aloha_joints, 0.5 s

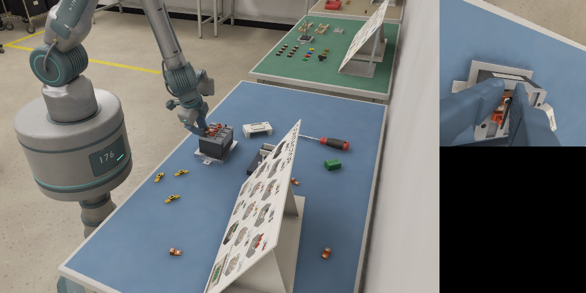R joints -18 30 133 65 28 -50, 385 223 103, -7 43 -90, -11 90 43, 12. Torso joints 269. Base. Camera 993 -595 732, -45 69 -57, 84 54 -2
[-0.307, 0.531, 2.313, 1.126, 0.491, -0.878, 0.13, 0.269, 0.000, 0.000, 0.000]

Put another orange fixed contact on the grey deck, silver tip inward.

[-0.305, 0.548, 2.314, 1.173, 0.491, -0.921, 0.10, 0.269, 0.000, 0.000, 0.000]
